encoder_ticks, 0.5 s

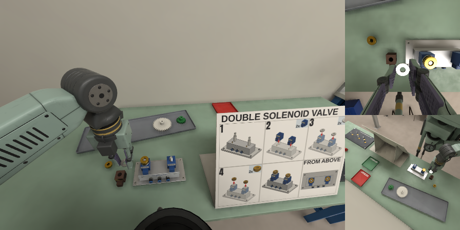R joints -110 107 55 135 53 100 -40, 445 155 119, 1 1 -100, 10 -99 0, 26. Torso joints 556. Base. Camera 241 1 476, 77 1 -64, 1 -100 0
797,3268,2675,3586,2652,3186,1594,26,556,0,0,2048

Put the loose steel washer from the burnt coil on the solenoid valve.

1015,3318,2637,3611,2588,3148,1334,22,555,0,0,2048
